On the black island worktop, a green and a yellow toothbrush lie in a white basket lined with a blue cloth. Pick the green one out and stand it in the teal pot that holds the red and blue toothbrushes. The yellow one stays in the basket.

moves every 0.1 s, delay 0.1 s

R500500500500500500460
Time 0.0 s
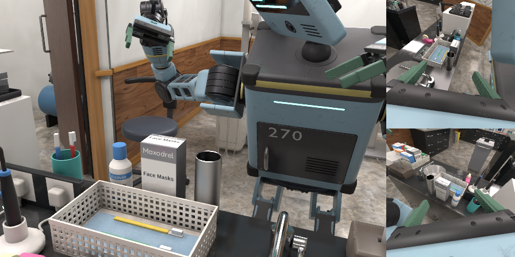C520 R466535495506545411408468478110e476580575 L565537419413549509515510598110e650570381

R500503493499499498500
R499508482498497494500
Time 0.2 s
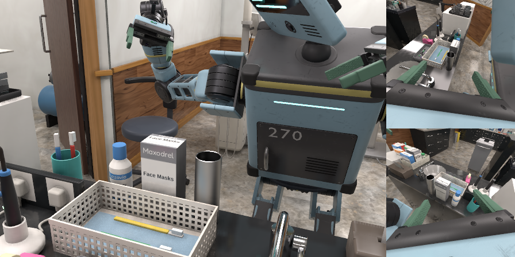C520 R466535494506545411408468478098e476580575 L565537419413549509515510598110e650570381

R498514470497494490500
R498519460496493486500
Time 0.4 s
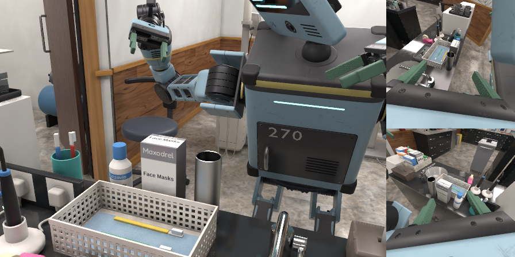C520 R466538489511543410407473475070e476580575 L566537419413549509515510598110e650570381

R498522454496493484500
R498522451497493484500e485500489
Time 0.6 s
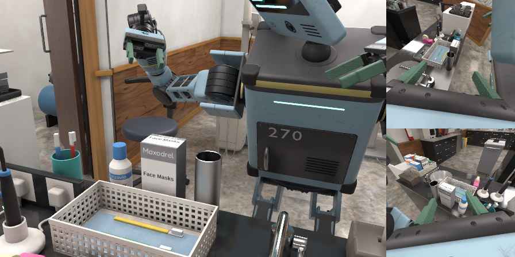C520 R465542480521539410406483471070e474581574 L565537419413549509515510598110e650570381

R498522451499494484500e481495487
R497522451500495484500e478491484
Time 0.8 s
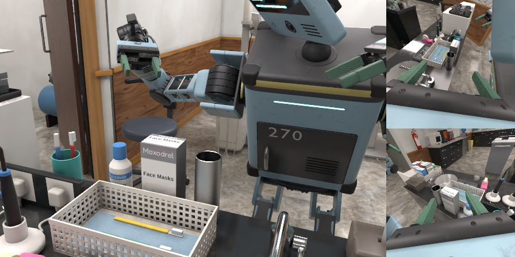C520 R465547469530534411406493466070e471581571 L565537419413549509515510598110e650570381

R497522451501495483500e475488481
R497522450503496483500e472485476
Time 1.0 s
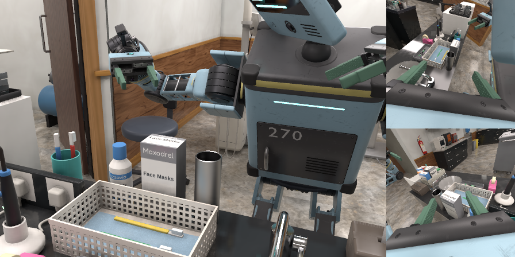C520 R464551461535531412407502463070e466579568 L565537419413549509515510598110e650570381

R497522450505498484500
R498522450506498484500
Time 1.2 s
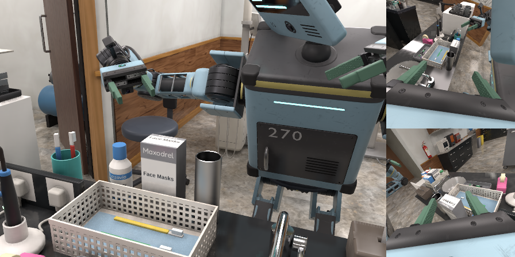C520 R463557447544528414410518460070e460576563 L565537419413549509515510598110e650570381

R499522450508499484500
R499520449511501485500
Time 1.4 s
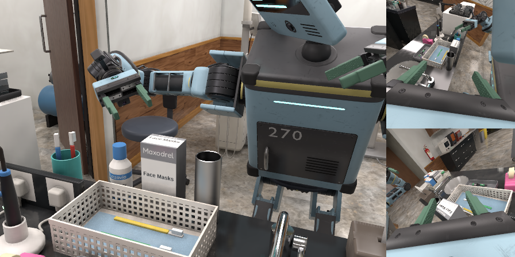C520 R463561439547526416413527460070e454572556 L565537419413549509515509598110e650570381

R501519451513502487500
R502518453514503488500
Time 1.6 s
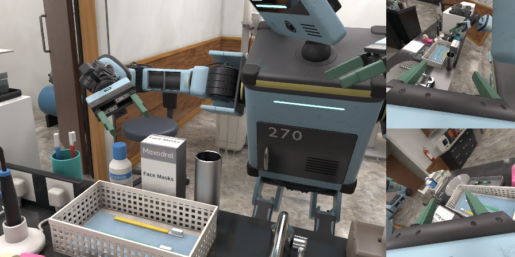C520 R462566426551528418418543464070e447567548 L565537419413549509515510598110e650570381

R503516457515505489500
R505514462516507491500
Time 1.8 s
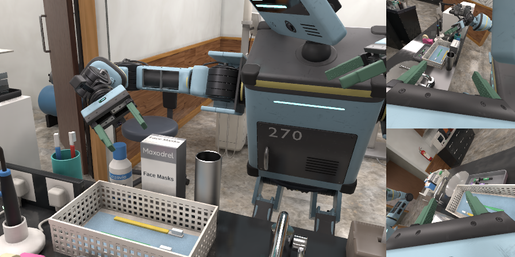C520 R463570416552532421421554471070e443562538 L565537419413549509515510598110e650570381

R506511467517508493500
R506509472517509495500
